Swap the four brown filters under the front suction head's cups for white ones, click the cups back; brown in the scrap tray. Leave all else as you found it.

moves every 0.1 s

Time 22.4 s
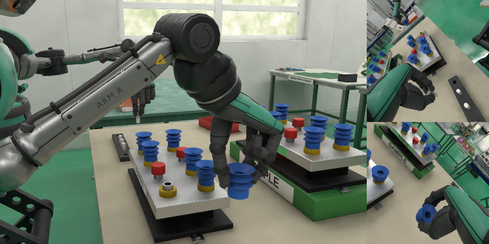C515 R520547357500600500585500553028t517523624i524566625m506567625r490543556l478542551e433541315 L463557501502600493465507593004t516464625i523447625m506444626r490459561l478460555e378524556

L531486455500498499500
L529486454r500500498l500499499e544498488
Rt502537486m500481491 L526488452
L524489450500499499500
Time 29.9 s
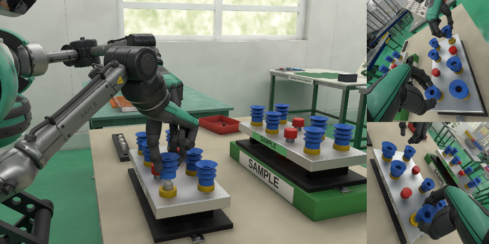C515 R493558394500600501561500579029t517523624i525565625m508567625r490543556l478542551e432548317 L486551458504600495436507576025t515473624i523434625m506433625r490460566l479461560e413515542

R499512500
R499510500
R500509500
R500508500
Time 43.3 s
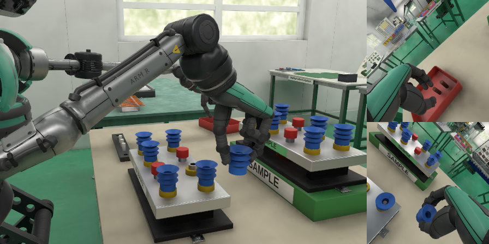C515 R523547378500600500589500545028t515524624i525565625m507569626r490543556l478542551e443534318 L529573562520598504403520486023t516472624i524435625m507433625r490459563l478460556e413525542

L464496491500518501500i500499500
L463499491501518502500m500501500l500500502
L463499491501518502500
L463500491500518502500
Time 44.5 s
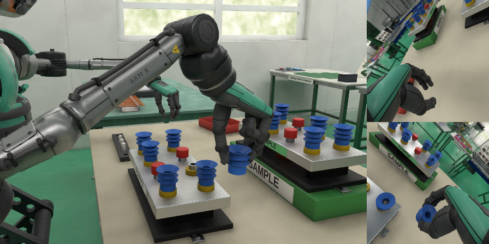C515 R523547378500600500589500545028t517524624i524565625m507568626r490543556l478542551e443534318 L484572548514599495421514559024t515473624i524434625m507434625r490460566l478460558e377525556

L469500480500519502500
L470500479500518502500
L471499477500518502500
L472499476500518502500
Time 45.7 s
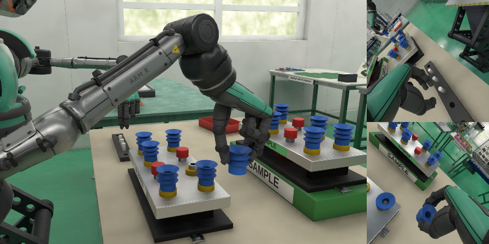C515 R523547378500600500589500545028t516524624i523566626m506568626r490543556l478542551e443534318 L448573519502600494484507599024t515473624i524434625m507434625r490460566l478460558e364523556

L490518490499507501500
L496519496
L499515499
Rt502537485m500479490 L500507500
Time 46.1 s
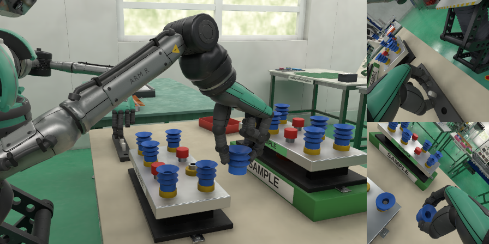C515 R523547378500600500589500545028t516524624i523566626m506568626r490543556l478542551e443534318 L445580516501600493490507599024t515473624i524434625m507434625r490460566l478460558e364524556

hold
hold
L499500501t500498500i500503500m500503500l501501502
Lt500496500i500505500m500505500
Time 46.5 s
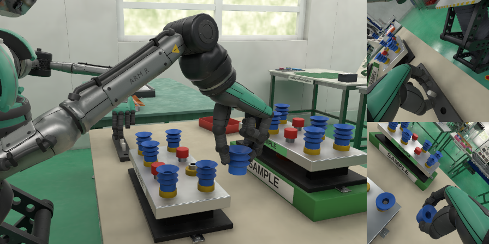C515 R523547378500600500589500545028t515523624i523565626m508568625r490543556l478542551e443534318 L445581516501600493490507599024t515473624i524434625m507434625r490460566l478460558e364524556

Lt500496500i500505500m500505500l501501501
L500500500t500496500i500505500m500506500
Ri498481493m498480491 Lt500496500i500505500m500506500
Li500505500m500506500
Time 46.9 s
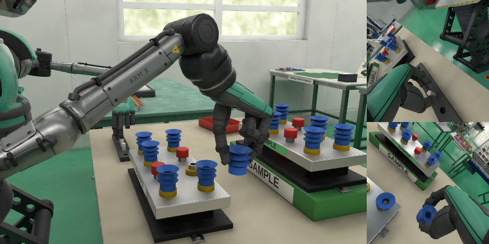C515 R523547378500600500589500545028t514523624i523565626m508568625r490543556l478542551e443534318 L445581516501600493490507599013t515468624i524440626m507441626r490460566l479461559e364524556

Lt500496500i500506500m500506500
L500498500t500501500i500506500m500501499
L500491500t500499500m500502499
L500482499t500495499i499501499m499504498r500500499l500500499e501494500
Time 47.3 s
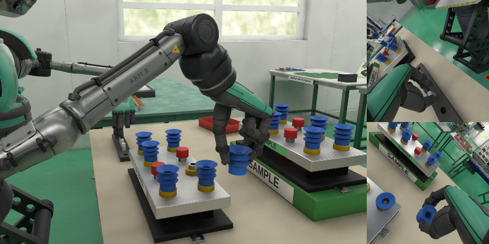C515 R523547378500600500589500545028t515524624i524565626m507568626r490543556l478542551e443534318 L445580516501600493490507599007t515467625i524448626m507444626r490460566l479461559e364524556

Rt505538485i497480492 L504473494500499500500t500492498i499501499r500500497l500500497e502492501
L510467488500498500500m499505498l501500497
L520469477500496500500t500495499m500505499r500500497
L529472468500494500500r500499498l500499498
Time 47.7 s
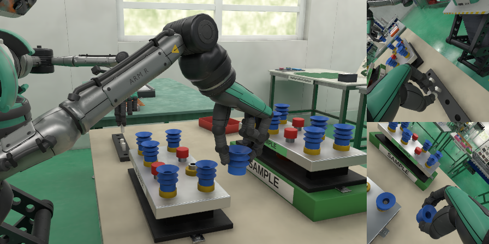C515 R523547378500600500589500545028t515523624i525564625m507568626r490543556l478542551e443534318 L449567511501600493487507599004t516465624i524448625m506445626r490460563l479461557e368522556

L533477463500494500500t499496499r500499498
L534479462500493500500t499495498
L534481461500493500500t499494498m500505497r500499498l501500499
L534482460500493499500t499493498i499502499
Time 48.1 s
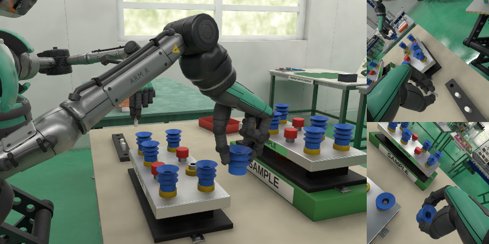C515 R523547378500600500589500545028t515523624i525564625m507568626r490543556l478542551e443534318 L464558495501600493477507597004t516465624i524448625m507445627r490459561l478460555e385523555

L533483459500493499500r500499498l500500498
Rt506538485m499479491 L532484457500492499500e539493486
L530487456500492499500e537491484
L529488455500492499500i500501500e537492481
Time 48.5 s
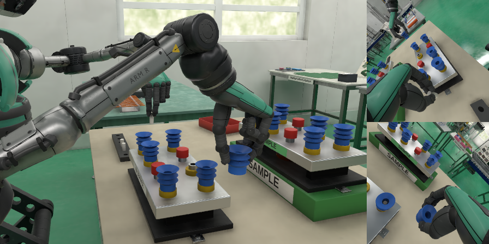C515 R523547378500600500589500545028t515523624i525564625m508568626r490543556l478542551e443534318 L476552479501600494468506595004t516465624i523448625m507445626r490458559l478460553e403521548

L528491454500493499500e537493478
L527492452500493499500e536492475
L525495451500492499500e534491473
L523496450499492499500e532491471
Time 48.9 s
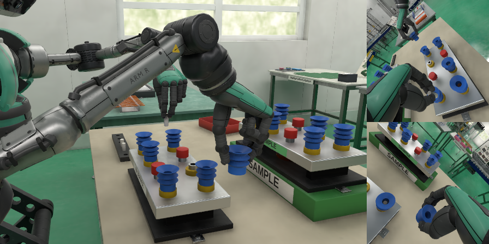C515 R523547378500600500589500545028t516523624i525564625m508568625r490543556l478542551e443534318 L489548456502600494457506590004t516465624i523448625m507445626r490458559l478460553e419517538

L522498450499492499500e530492468
L521499450500492499500e528491465
L520501449500493498500e526491463
Rt506538485m497480491 L519505451500493498500
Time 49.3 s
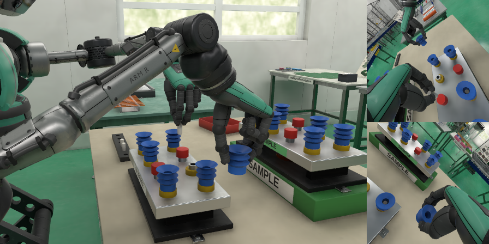C515 R523547378500600500589500545028t516523624i525564625m508568625r490543556l478542551e443534318 L497547437502600494449506586004t516465624i523448625m507445626r490458559l478460553e431513522

L517510456500493499500t498494498r500500499l501499500
L515517464500494499500
L509521478
L504521491
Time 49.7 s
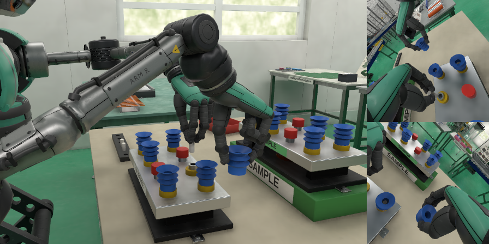C515 R523548378500600500589500545028t518523624i525565626m506568625r490543556l478542551e443534318 L503554419503600495441506581004t515465624i523448625m507445626r490458558l479459553e438514509

L501513499
L500505500t498495499i500500499m499505498r500500501
Ll500501501
hold
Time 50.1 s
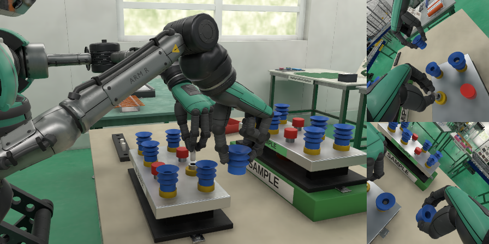C515 R523547378500600500589500545028t518523624i525565626m506568625r490543556l478542551e443534318 L504557418504600495441507581004t515466624i523448624m506445626r490458559l479459553e438516509

L500500501i500500501r500500501
L500500501
Rt503538485i496480492m500480491 L500500501
L500500501
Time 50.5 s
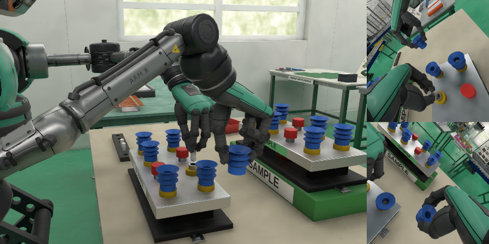C515 R523547378500600500589500545028t518523624i525565626m506568625r490543556l478542551e443534318 L504557419504600495441507581005t514465625i523447625m506445626r490458560l478460554e438516509

L500500501
hold
hold
L499501499501499499500
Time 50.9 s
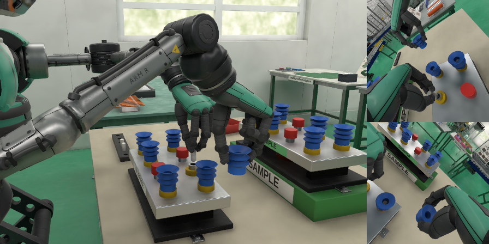C515 R523547378500600500589500545028t517523624i524565625m507568625r490543556l478542551e443534318 L504557419504600495441507581005t514466625i523448626m506445626r490458560l478460554e438516509

L499502498502499499500
Rt502538485 L499502498502500498500e501494498
L499503498502500498500
L499504498
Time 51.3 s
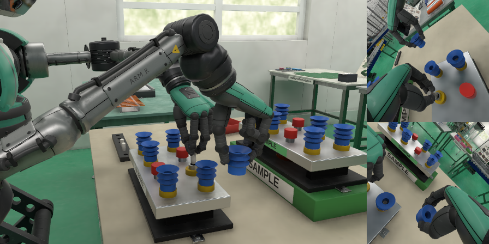C515 R523547378500600500589500545028t517523624i524565625m507568625r490543556l478542551e443534318 L504559418507600498441506580005t514466625i523448626m506445626r490458560l478460554e438515509

L500506499
L500508500
L500510500
L499511500
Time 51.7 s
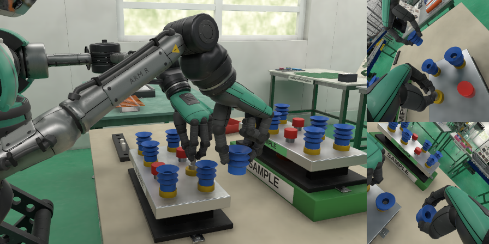C515 R523547378500600500589500545028t516523624i524565625m507568625r490543556l478542551e443534318 L504563418507600498441506580005t514466625i523448626m506445626r490458560l478460554e438516508

L499510500
L500506500
hold
hold
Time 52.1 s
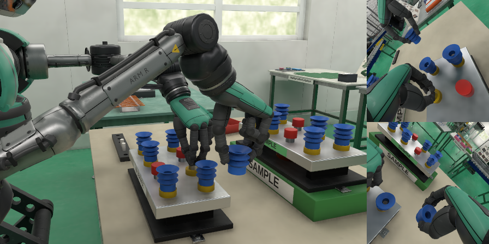C515 R523547378500600500589500545028t516523624i524565625m507568625r490543556l478542551e443534318 L504565418507600498441506580005t514465625i523448625m506445626r490458560l478460554e438517508

Lt500497499m500504498l500500501
L500500500t500499500m500501500l500500501
Lt500501500i500499500m500499500l500500499
L500498500t500501500i500498500m500498500l500500499
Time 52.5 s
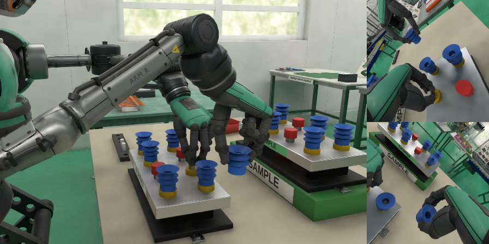C515 R523547378500600500589500545028t516523624i524565625m507568625r490543556l478542551e443534318 L504565418507600498441506580006t514467625i523447625m506444627r490458560l478460554e439517508

L499489501t500502500i500497500m500498500
L499479503t500502500i500497500m500498500
L496474515500498500500t500505500i500493500m500494500r500500501l500500501
L492476529500496500500t500507500i500489500m500491499r500500502l500500502e489485524
